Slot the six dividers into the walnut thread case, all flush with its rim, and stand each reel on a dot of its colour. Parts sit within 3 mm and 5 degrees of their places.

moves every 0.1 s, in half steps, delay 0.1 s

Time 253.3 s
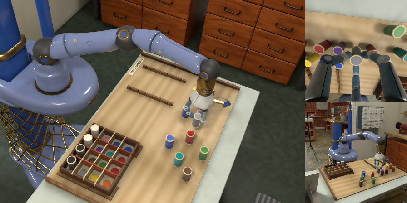C549 R559767462501600500424501435027t500479646i519511646m481511646e489710503

R403468455499488502500
R393488448499482502500e469440532
R392498444499478502500e470450520
R394500444499474502500
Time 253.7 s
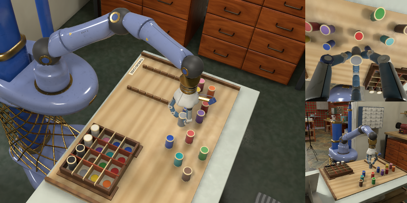C549 R537760452501600501432501427027t500479646i519511646m481511646e480692511

R394500444499472502500
R392500445499470502500
R393502448499470502500
R393502448499470504500e469468479
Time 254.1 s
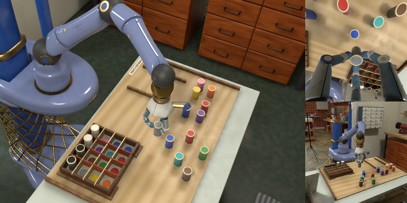C549 R516760441502600501446502416027t500479646i519511646m481511646e474684510

R389500447499468504500e468470477
R391498447499468502500e465470472
R390498445499472502500e466472463
R388498442499474502500e465478459
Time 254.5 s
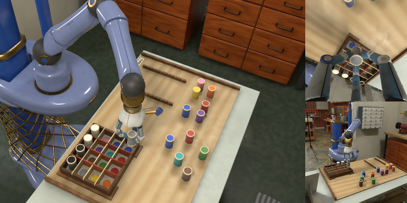C549 R493760430501600501468501405027t500479646i519511646m481511646e466676504

R390498443499476502500e466482457
R392498444499478502500e469486454
R398502445499482502500e473492453
R409508451500488500500e479500455
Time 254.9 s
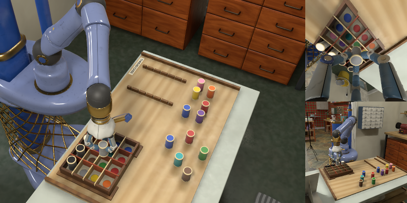C549 R468759418500600501486501401027t500479646i519511646m481511646e458672495

R433512465500494500500
R464512482
R485510493
R496508499
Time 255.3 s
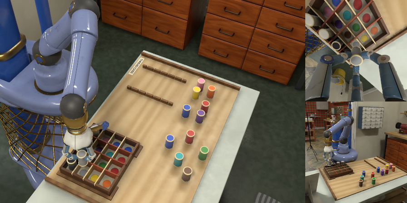C549 R453762410501600501492501400027t500479646i519511646m481511646e455672487

R502506501
hold
hold
hold
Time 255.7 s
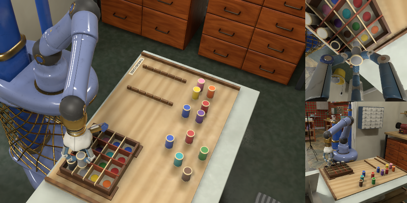C549 R453763410500600501492501400027t500479646i519511646m481511646e455673486

R499514502
R499530502
R502542501
R503548499
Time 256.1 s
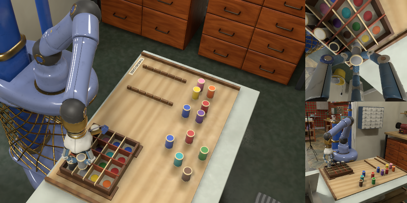C549 R453768410500600501491501400027t500479646i519511646m481511646e456673486

R501546498
R498538499
R500528500
R500518500t500512495i486491493m515491493
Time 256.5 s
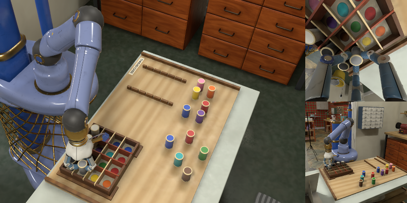C549 R453777410500600501491501400027t500479646i519511646m481511646e458677482

R500510500t500504498i495497498m505497498
R499504502t500499500i501500500m499500500
Rt500499500i501501500m499501500
R500502500t500498500i501501500m499501500
